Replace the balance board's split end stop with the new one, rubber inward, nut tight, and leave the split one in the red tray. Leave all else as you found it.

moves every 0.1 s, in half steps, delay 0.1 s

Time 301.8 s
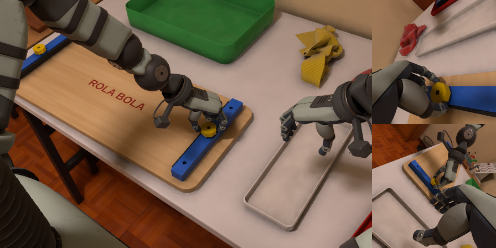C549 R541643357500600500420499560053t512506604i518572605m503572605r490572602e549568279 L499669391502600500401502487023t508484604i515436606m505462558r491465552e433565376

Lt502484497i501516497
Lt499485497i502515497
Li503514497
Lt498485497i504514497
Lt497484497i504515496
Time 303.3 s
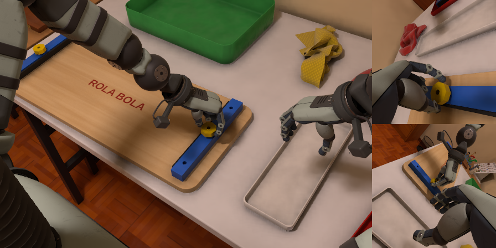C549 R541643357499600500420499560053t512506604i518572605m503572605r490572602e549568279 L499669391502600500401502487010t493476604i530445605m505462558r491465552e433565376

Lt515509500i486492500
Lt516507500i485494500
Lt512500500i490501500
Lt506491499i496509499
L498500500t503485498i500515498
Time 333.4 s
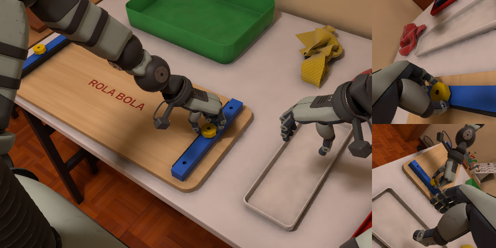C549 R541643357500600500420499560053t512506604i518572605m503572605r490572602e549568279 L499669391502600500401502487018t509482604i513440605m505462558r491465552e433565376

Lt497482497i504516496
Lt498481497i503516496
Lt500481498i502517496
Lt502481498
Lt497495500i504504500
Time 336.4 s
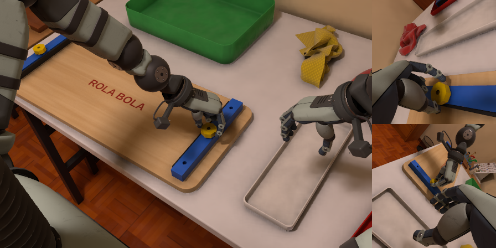C549 R541643357499600500420499560053t512506604i518572605m503572605r490572602e549568279 L499669391502600501401502487012t494478604i530444605m505462558r491465552e433565376

Lt515505500i485496500
Lt510498499i491503499
Lt505490499i497511499
Lt503484497i501515497
Lt499485497i502515497
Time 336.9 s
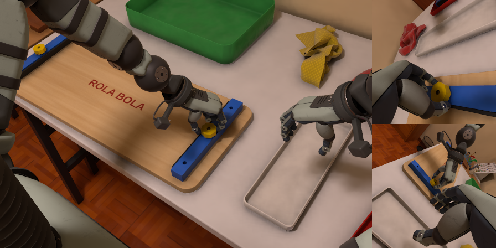C549 R541643357500600500420499560053t512506604i518572605m503572605r490572602e549568279 L499669391502600500401502487020t511483604i513439605m505462558r491465552e433565376

hold
Lt498485497i503515497
Lt498484497i504515496
Lt497483497i505515496
Lt497482498i504516496
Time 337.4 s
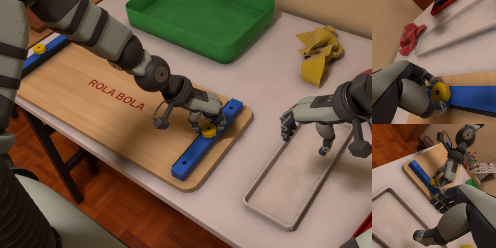C549 R541643357500600500420499560053t512506604i518572605m503572605r490572602e549568279 L499669391502600500401502487018t508482604i515441606m505462558r491465552e433565376

Lt498481498i502516496
Lt500481498i500517496
Lt503481498i499516496
Lt497495500i504504500
Lt496498500i504500500
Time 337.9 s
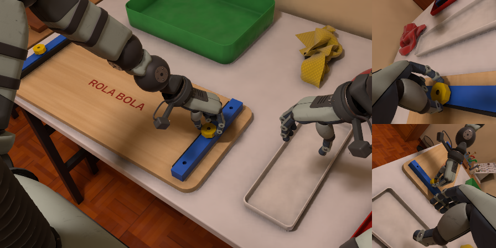C549 R541643357500600500420499560053t512506604i518572605m503572605r490572602e549568279 L499669391502600500401502487011t497477604i525445606m505462558r491465552e433565376

Lt496500499i503498500
Lt500502500i500496500
Lt507506500i494493500
Lt514508501i487492500
Lt517507500i485493500
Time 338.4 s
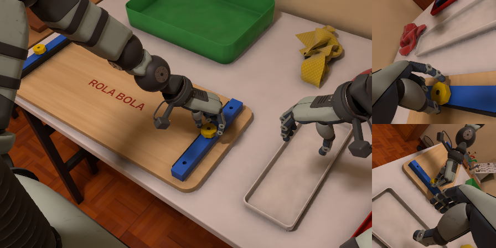C549 R541643357499600500420499560053t512506604i518572605m503572605r490572602e549568279 L499669391502600500401502487014t495479604i528442606m505462558r491465552e433565376

Lt512502500i489499500
Lt507493499i495507499
Lt503486497i499515497
Lt502484497i501515497
Lt498485497i502515497
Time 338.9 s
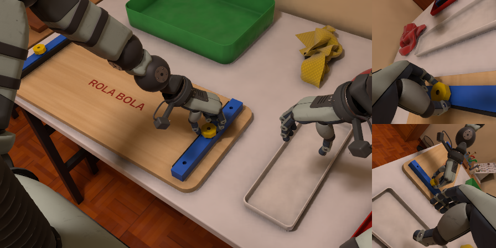C549 R541643357500600500420499560053t512506604i518572605m503572605r490572602e549568279 L499669391502600500401502487019t511482604i513439606m505462558r491465552e433565376

Lt498485497i503515497
Lt497484497i504515496
Lt497483497i505515496
Lt497482497i505516496
Lt498481497
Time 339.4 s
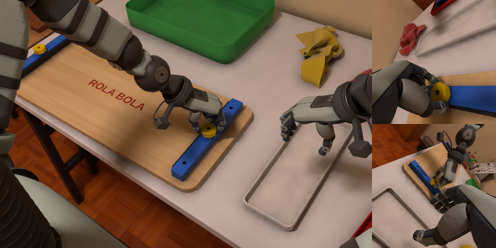C549 R541643357500600500420499560053t512506604i518572605m503572605r490572602e549568279 L499669391502600500401502487017t507481605i516441606m505462558r491465552e433565376

Lt499481498i501517496
Lt501481498i499517496
Lt503481498i498516496
Lt504489500i499509498
Lt499496500i502502499
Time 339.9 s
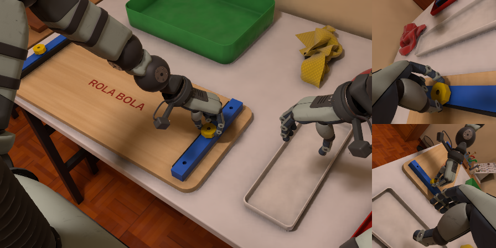C549 R541643357500600500420499560053t512506604i518572605m503572605r490572602e549568279 L499669391502600500401502487010t497477604i526446606m505462558r491465552e433565376

Lt496500499i504498500
L500500500t498502500i502496500
Lt504505500i495493500
Lt512508500i488491500
Lt516507500i484493500
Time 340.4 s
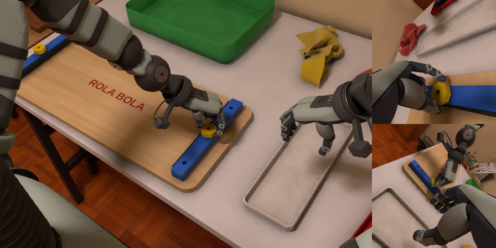C549 R541643357499600500420499560053t512506604i518572605m503572605r490572602e549568279 L499669391502600501401502487014t495479604i528443606m505462558r491465552e433565376

Lt499499500i501501500
Lt503501501i499500500m500501503r500501501
Lt507502500i497499500m500501504r500501503
Lt510503499r500501503
hold
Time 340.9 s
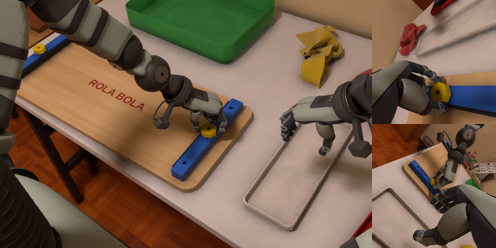C549 R541643357500600500420499560053t512506604i518572605m503572605r490572602e549568279 L499669391502600500401502487021t506483606i519437606m505463560r491466553e433565376

Li497499499m500500501r500500501
Lt501494500i498504500
Lt501495500i499505500
Lt501498500
Lt500499500i500502500
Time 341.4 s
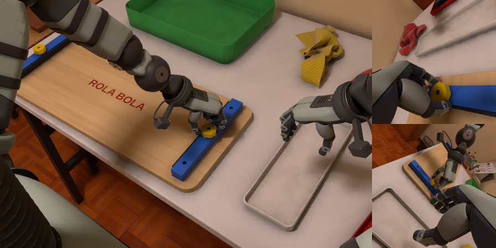C549 R541643357500600500420499560053t512506604i518572605m503572605r490572602e549568279 L499669391502600500401502487021t512484605i513438606m505463562r491466555e433565376

Lt500494499i500506499
Lt501489498i501510498m500500497r500500498
Lt501486497i501513497
Lr500500497
Lm500500497
Lr500500498
Lm500500497r500500498
hold
Lm500500498r500500498
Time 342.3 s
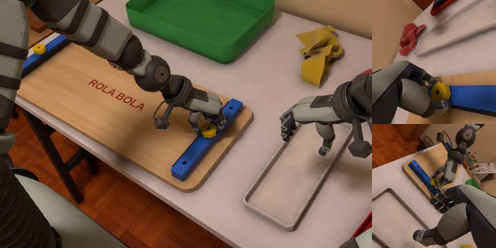C549 R541643357500600500420499560053t512506604i518572605m503572605r490572602e549568279 L499669391502600500401502487019t512483604i512440605m505463557r491466551e433565376

hold
Lm500500498r500499498
hold
hold
Lm500499498r500499498
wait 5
Lt501494499i501506499m500500501r500500501
Lt500504500i500496500m500500502
Lt500505500i500495500r500501502
Lm500500502r500501502
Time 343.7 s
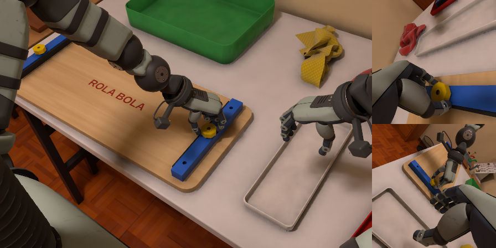C549 R541643357500600500420499560053t512506604i518572605m503572605r490572602e549568279 L499669391502600500401502487022t512485604i512438606m505462554r491464548e433565376

Lm500500502r500501502
Lr500500502
Lt500499500i500501500m500500502
Lt500494500i500506500
Lt501487498i501513498r500500501
Lt501483497i502516497
Lt498485497i502514497m500500501
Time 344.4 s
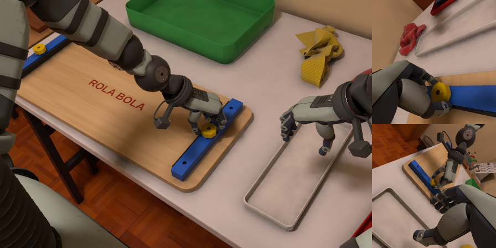C549 R541643357500600500420499560053t512506604i518572605m503572605r490572602e549568279 L499669391502600500401502487021t512484604i512439605m505462557r491465551e433565376

Lt498486497i503514497
Lt497486498
Lt496485498i504514497r500500501
Lt496484498i504515497
Lt496483497i504515496
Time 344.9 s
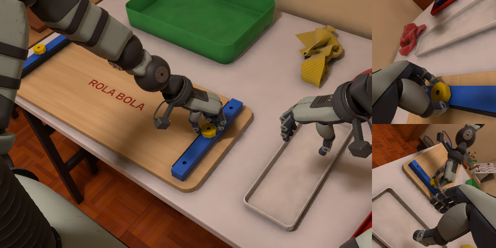C549 R541643357500600500420499560053t512506604i518572605m503572605r490572602e549568279 L499669391502600500401502487018t508482605i516441606m505462558r491465552e433565376

Lt498482497i504516496
Lt500482498i502516496
Lt501482498
Lt496498500i503501500
Lt496501500i504498500
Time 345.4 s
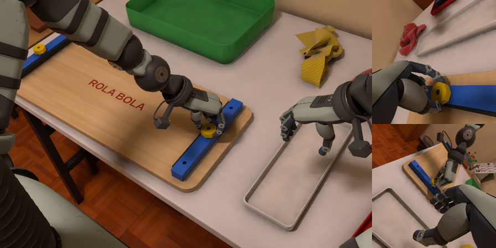C549 R541643357500600500420499560053t512506604i518572605m503572605r490572602e549568279 L499669391502600500401502487010t498477604i526446605m505462558r491465552e433565376

Lt497503500i504497500
Lt501504500i499495500
Lt508507500i492493500
Lt514507500i485492500
Lt515506500i485494500
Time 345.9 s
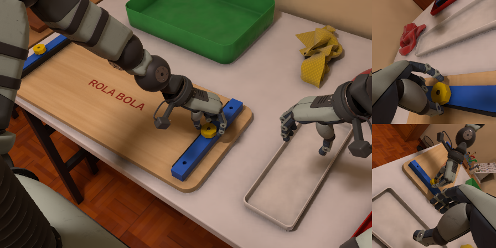C549 R541643357499600500420499560053t512506604i518572605m503572605r490572602e549568279 L499669391502600500401502487019t499483605i525439606m505462558r491465552e433565376

Lt510500500i490501500
Lt505491499i496510499
Lt502485498i500516498
Lt499485497i502515497
Lt498486497
Lt498486497i503514497
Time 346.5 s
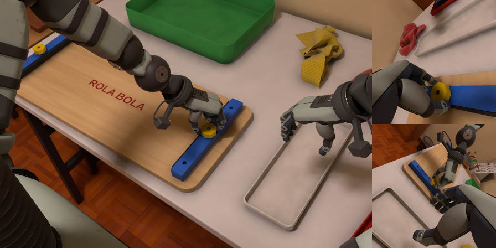C549 R541643357500600500420499560053t512506604i518572605m503572605r490572602e549568279 L499669391502600500401502487019t511482604i512440606m505462558r491465552e433565376

Lt497486497i504514496
Lt497485497i505514496
Lt497484497i505515496
Lt497483498i503515496
Lt499482498i502515496
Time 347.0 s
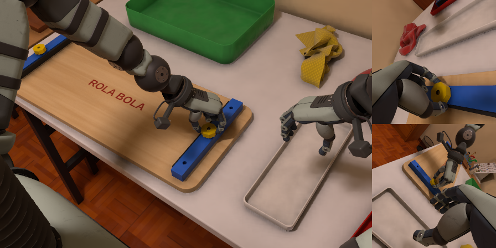C549 R541643357499600500420499560053t512506604i518572605m503572605r490572602e549568279 L499669391502600500401502487017t505481604i519442605m505462558r491465552e433565376

Lt500482499i499515497
Lt496497500i504503500
Lt496500500i504499500
Lt496502500i505498500
Lt499503500i502496500
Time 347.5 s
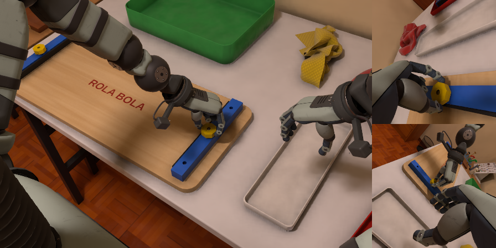C549 R541643357500600500420499560053t512506604i518572605m503572605r490572602e549568279 L499669391502600501401502487012t496478604i527445606m505462558r491465552e433565376

Lt505506500i495493500
Lt513507500i488492500
Lt516507500i484494500
Lt512503500i488499500
Lt507495499i494506499
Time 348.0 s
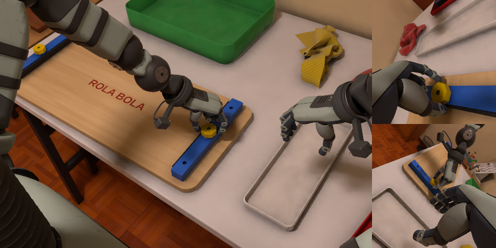C549 R541643357500600500420499560053t512506604i518572605m503572605r490572602e549568279 L499669391502600500401502487023t505485605i519436606m505462558r491465552e433565376

Lt503487498i499513498
Lt502484497i501515497
Lt498486497i502514497
hold
Lt497486497i503513497
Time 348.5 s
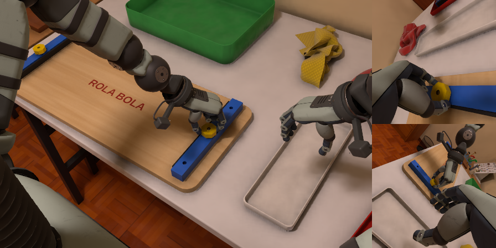C549 R541643357500600500420499560053t512506604i518572605m503572605r490572602e549568279 L499669391502600500401502487018t511482604i513441605m505462558r491465552e433565376

Lt496485498i504514497
Lt496484498i505514497
Lt496483498i504515497
Lt498483497i503515496
Lt499482498i500515496
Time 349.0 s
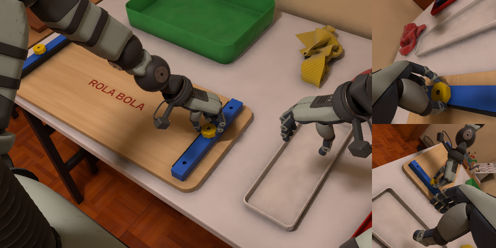C549 R541643357500600500420499560053t512506604i518572605m503572605r490572602e549568279 L499669391502600500401502487015t504480605i522443606m505462558r491465552e433565376

Li498515496
Lt494498500i504501500
Lt493501499i505498500
Lt494502499i504497500
Lt501505500i498494500
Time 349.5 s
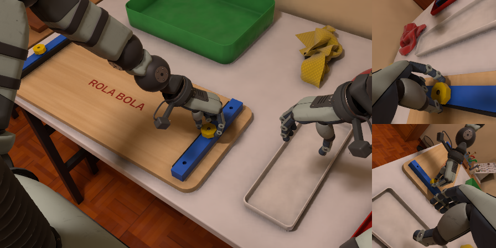C549 R541643357500600500420499560053t512506604i518572605m503572605r490572602e549568279 L499669391502600501401502487012t495479605i529445606m505462558r491465552e433565376

Lt510507500i491492500
Lt516507500i486493500
Lt514504500i486496500
Lt509498499i491503499
Lt504490498i497511498
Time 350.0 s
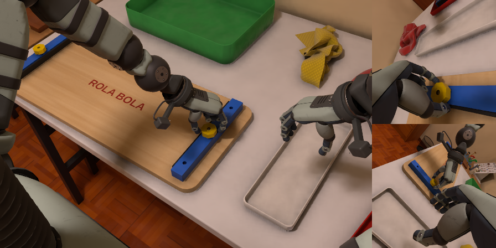C549 R541643357500600500420499560053t512506604i518572605m503572605r490572602e549568279 L499669391502600500401502487024t510486605i514436606m505462558r491465552e433565376

Lt502485497i500516497
Lt498486497i502514497
hold
Lt497487497i504513497
Lt497486497i505514497
Lt496485498i505514497
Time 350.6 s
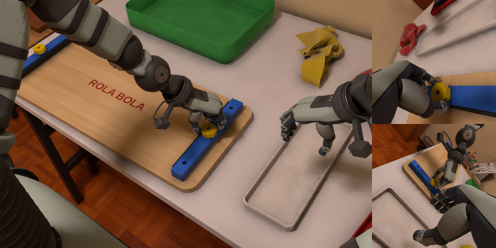C549 R541643357500600500420499560053t512506604i518572605m503572605r490572602e549568279 L499669391502600500401502487018t511482604i513441605m505462558r491465552e433565376

Lt495484498i504515497
Lt495483498i503515497
Lt495482498i502516497
Li501516496
Lt490496499i505504500
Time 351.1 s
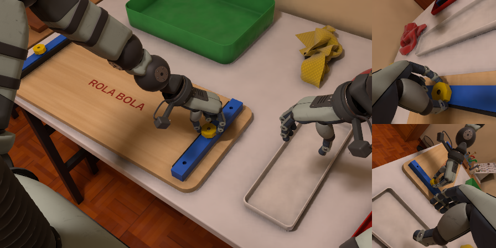C549 R541643357500600500420499560053t512506604i518572605m503572605r490572602e549568279 L499669391502600501401502486016t506481606i523442606m505462558r491465552e433565376

Lt490498498i505500499
Lt491500498i505496500
Lt498502499i501494500
Lt506506500i494492500
Lt513508500i486492500
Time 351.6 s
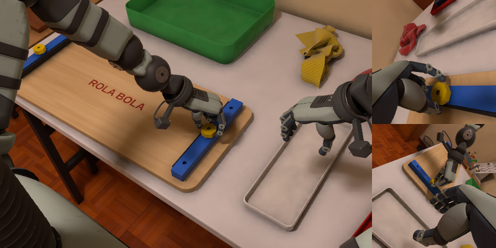C549 R541643358499600500420499560053t512506604i518572605m503572605r490572602e549568279 L499669391502600500401502487014t495479604i530443606m505462558r491465552e433565376

Lt515506500i484494500
Lt511501500i489500500
Lt506493499i495508499
Lt503486498i500515498
L498498498t502485497i501515497
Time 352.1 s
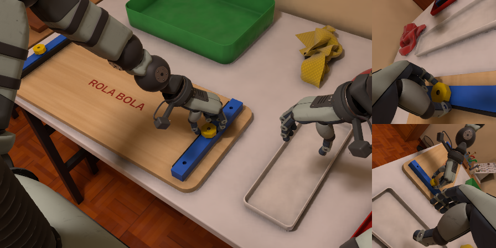C549 R541643357500600500420499560053t512506604i518572605m503572605r490572602e549568279 L499669391502600500401502487022t511485604i513438606m505462558r491465552e433565376

Lt498486497i502513497
Li503513497
Lt497486498i504514497
Lt497485497i505514496
Lt496484497i505515496
Lt495483497i504515496
Lt494483498i502516496
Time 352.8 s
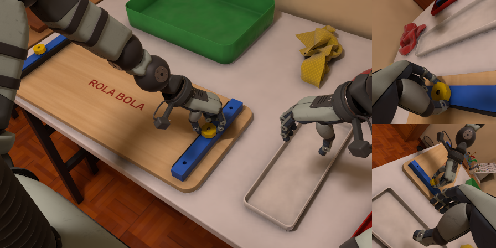C549 R541643357500600500420499560053t512506604i518572605m503572605r490572602e549568279 L499669391502600500401502487017t509481605i518441606m505462558r491465552e433565376

Lt495482498i501516496
hold
Lt490497498i505500500
Lt489500498i506495500
Lt491501499i504494501
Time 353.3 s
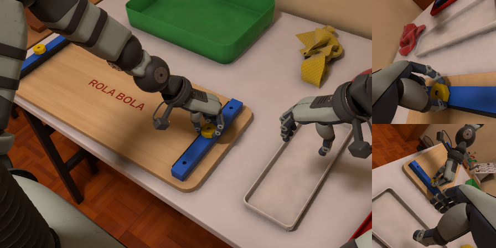C549 R541643357500600500420499560053t512506604i518572605m503572605r490572602e549568279 L499669390502600500401502487012t504479606i526448605m505462558r491465552e433565376

Lt500504499i497492500
Lt510506500i489492500
Lt515507500i484493500
Lt513504499i487497500
Lt508497499i492505500
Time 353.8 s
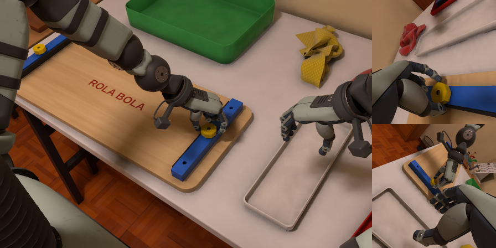C549 R541643357500600500420499560053t512506604i518572605m503572605r490572602e549568279 L499669391502600500401502487022t504484605i520437605m505462558r491465552e433565376

Lt504488498i498513498
Lt502484497i501516497
Lt498486498i502514497
Li503513497
Lt497487498i503514497
Lt497486498i504514497
Lt496485497i505515496
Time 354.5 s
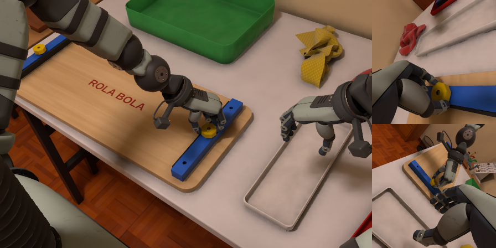C549 R541643357500600500420499560053t512506604i518572605m503572605r490572602e549568279 L499669391502600500401502487018t510481604i514440605m505462558r491465552e433565376

Lt495484497i505515496
Lt494483497i503516496
Lt495482498i501516497
Lt496482498
Lt498486498i500512497
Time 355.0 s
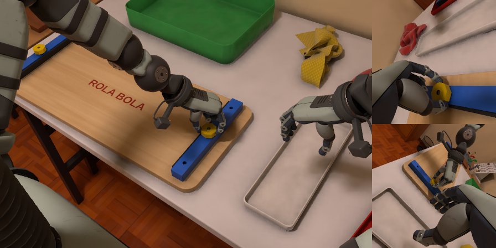C549 R541643357500600500420499560053t512506604i518572605m503572605r490572602e549568279 L499669391502600500401502486016t506481606i523443606m505462558r491465552e433565376

Lt494493499i501503499
Lt490499498i505496500
Lt490501498i504494500
Lt498504499i499492500
Lt508507500i491492500
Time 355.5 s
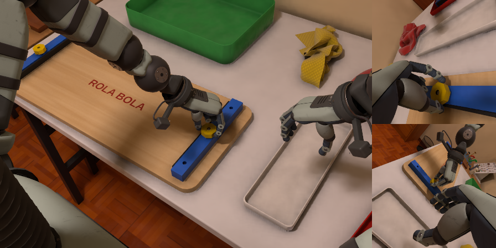C549 R541643358499600500420499560053t512506604i518572605m503572605r490572602e549568279 L499669391502600500401502487014t496480605i529445605m505462558r491465552e433565376

Lt515507500i486493500
Lt501500500i499500500
Lt500499500i500499500m500500501
Lt506501500i495498500m500501504r500501503
Lt510503500
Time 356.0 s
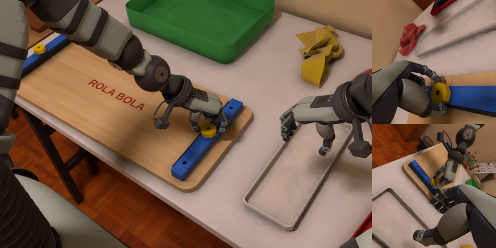C549 R541643357500600500420499560053t512506604i518572605m503572605r490572602e549568279 L499669391502600500401502487022t502484605i522438606m505462558r491465552e433565376

Lt509500499i494501500m500501504r500501503
Lt504502500i497499500
L498500500t501503500i498497500m500500501
hold
hold
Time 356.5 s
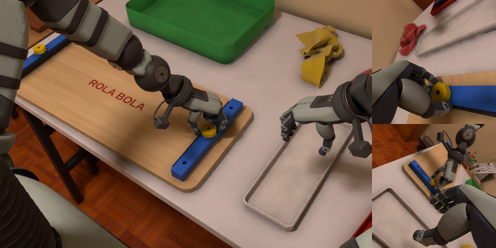C549 R541643357500600500420499560053t512506604i518572605m503572605r490572602e549568279 L499669391502600500401502487025t513487605i513435606m505463563r491467555e433565376

hold
hold
L498500498
hold
L500502498
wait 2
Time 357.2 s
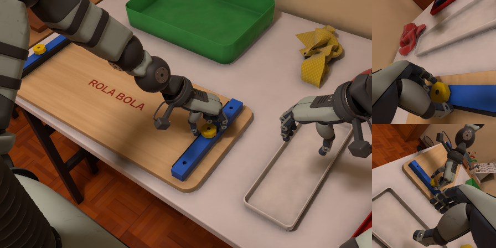C549 R541643357500600500420499560053t512506604i518572605m503572605r490572602e549568279 L499670391502600500401502487028t512489605i513432606m505463563r491467555e433565376

L498500500
hold
hold
hold
L498500498
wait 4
L498496500
hold
L498494498
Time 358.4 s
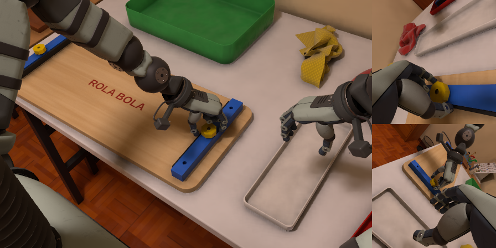C549 R541643357500600500420499560053t512506604i518572605m503572605r490572602e549568279 L499670391502600500401502487028t512489605i513432606m505463563r491467555e433566377

L498494498
hold
L500498500
hold
L498498498
